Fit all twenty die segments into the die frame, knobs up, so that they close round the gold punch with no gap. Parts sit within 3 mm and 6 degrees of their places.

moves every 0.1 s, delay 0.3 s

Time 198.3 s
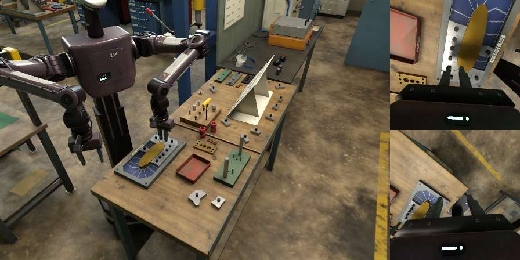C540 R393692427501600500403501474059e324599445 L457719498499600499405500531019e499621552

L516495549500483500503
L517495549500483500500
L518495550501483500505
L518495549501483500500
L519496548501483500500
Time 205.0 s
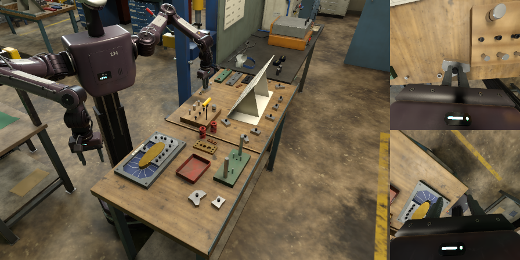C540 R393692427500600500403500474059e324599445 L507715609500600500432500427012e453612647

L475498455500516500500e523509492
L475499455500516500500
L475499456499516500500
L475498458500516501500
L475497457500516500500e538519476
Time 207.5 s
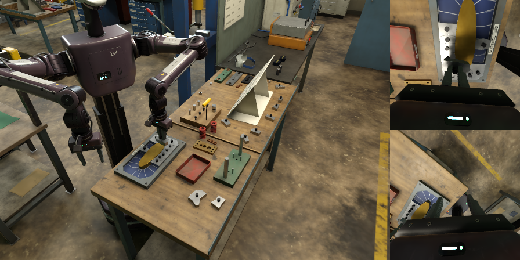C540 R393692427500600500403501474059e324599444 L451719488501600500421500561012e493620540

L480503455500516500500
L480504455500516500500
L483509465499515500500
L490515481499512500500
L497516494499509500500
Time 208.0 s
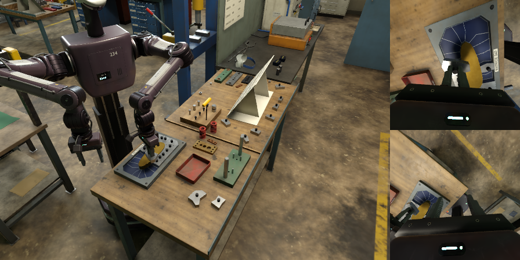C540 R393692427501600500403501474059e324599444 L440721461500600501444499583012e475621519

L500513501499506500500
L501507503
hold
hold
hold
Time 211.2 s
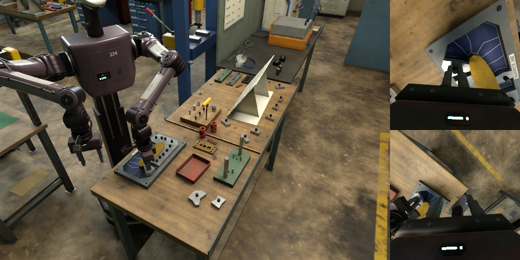C540 R393692427501600500403501474059e324599444 L439732457500600500457500590012e470627515

L501503502
L501503502
L501502502
hold
hold
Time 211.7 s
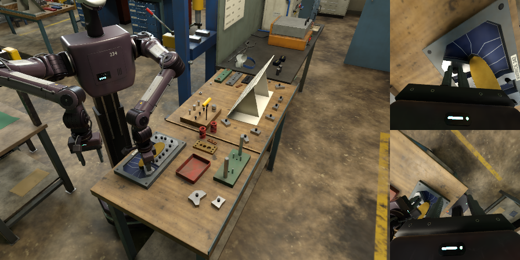C540 R393692427501600500403501474059e324599444 L439735457500600500457500590012e470629514

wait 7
L500499501
L500500501500501500500
L499501501
hold
L500500501
L500500501500500500500
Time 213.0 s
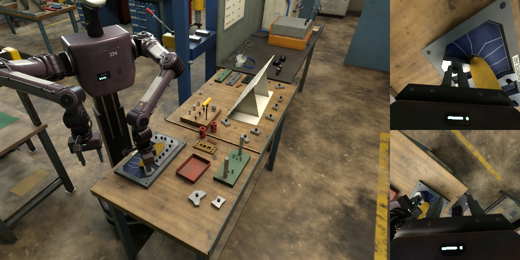C540 R393692427501600500403501474059e324599444 L439736457500600500457500590012e469629514

hold
hold
hold
hold
hold
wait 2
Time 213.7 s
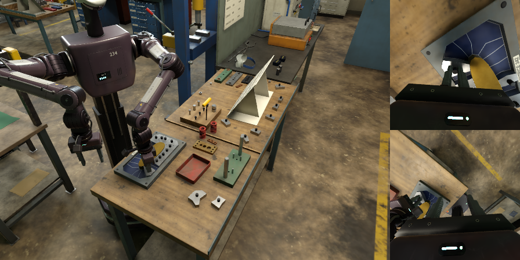C540 R393692427501600500403501474059e324599444 L438736457500600500457500590012e469629514

L500498501
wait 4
L501499502500500500514
L501499502500500500507
hold
hold
L500495502
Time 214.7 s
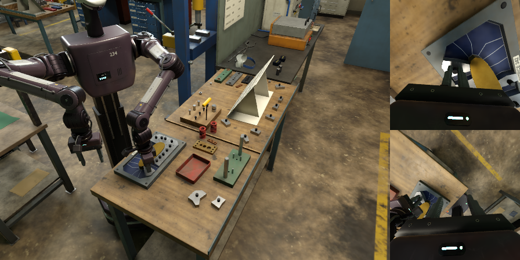C540 R393692427501600500403501474059e324599444 L438736457500600500457500590015e469629514

L500485502
L504475505
L513467511500499500500
L525470519500497500500
L536483526500496500500
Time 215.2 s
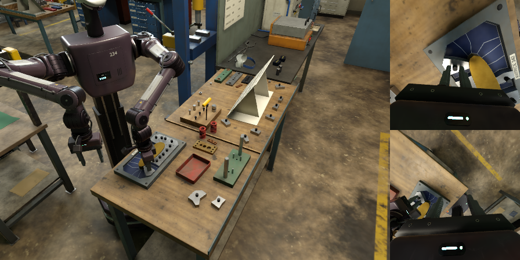C540 R393692427501600500403501474059e324599444 L439730457500600500457500590019e471625515

L542492530500496500500
L543495531500495500500
L542495531501495500505
L542495530501496500500
L542495529500496500504
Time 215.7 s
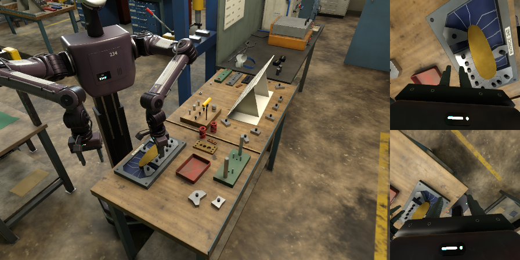C540 R393692427501600500403501474059e324599444 L458721471500600500451500587019e487618531

L542495529500495500500
L541493529500495500500
L540492529500496500500
L540493528500496500503e509494530
L540495528500496500500
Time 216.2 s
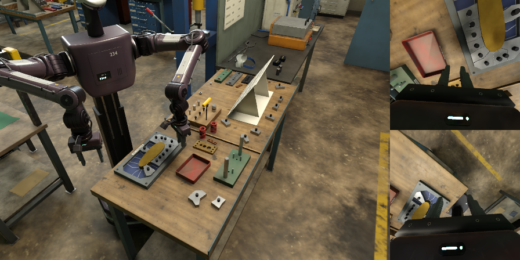C540 R393692427501600500403501474059e324599444 L482718486500600500443500582024e498616552

L539496529500495499506
L538497532501495499500
L536498535501495500508
L532499537500495500500
L530500540500496500500e501511536
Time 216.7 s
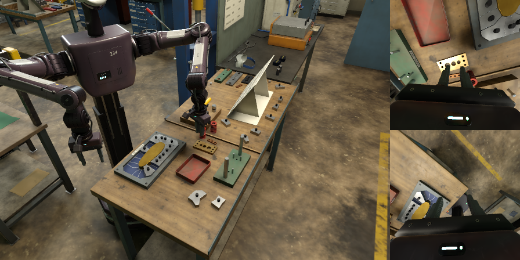C540 R393692427501600500403501474059e324599444 L504715503500600500437500577029e502614570

L530500542500496500500
L529499545500495499500
L526499546500495499500
L524501547500496500500
L523501545501496500500
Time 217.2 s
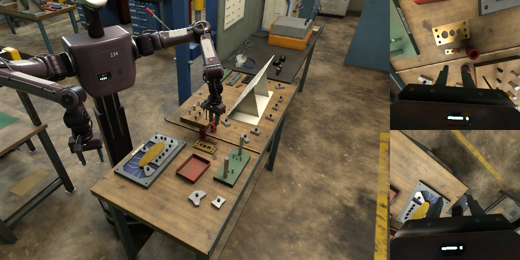C540 R393691427501600500403501474059e324600445 L522715525500600500430500571031e502619592

L524503542501495500500
L526505540500495499500
L521516533500497499500
L511533520
L503540510501499500500
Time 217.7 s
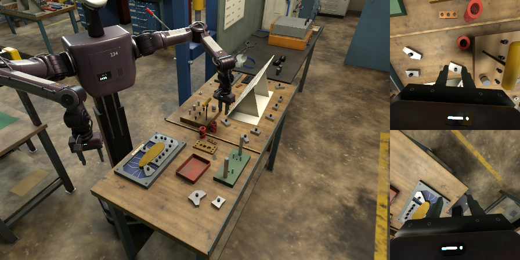C540 R393692427500600500403501474059e324600444 L536717550500600500424500565031e497626609

L500535503e505506488
Re503498499 L499525500
L498515500e503505494
Re504497498 L497508500499500499500
Le500505499
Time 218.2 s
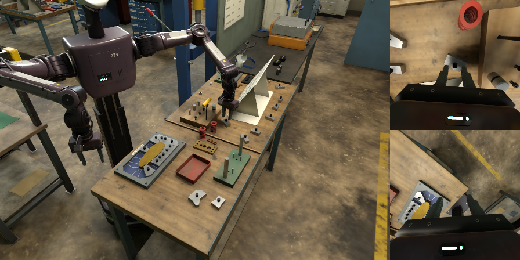C540 R393692427500600500403500474059e324600445 L539735555499600501423499564031e499628605

Re503497498 L499498499
Le501504498
hold
hold
hold
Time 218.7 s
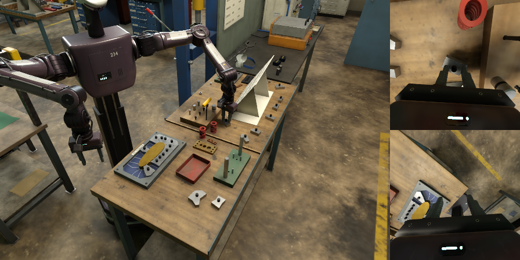C540 R394691427501600500403501474059e324600444 L539738555500600500423500564031e499629605

hold
hold
L497499499
hold
L498498499
hold
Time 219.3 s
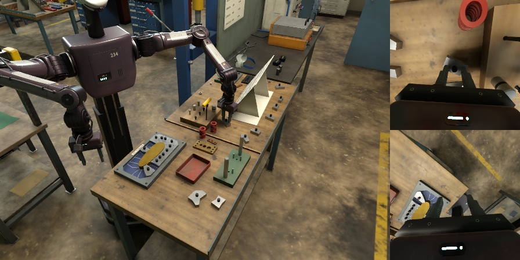C540 R393691427500600500403501474059e324600445 L539738555500600500423500564031e499630606

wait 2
L500500500
L500502500500500500469
hold
L499499501
hold
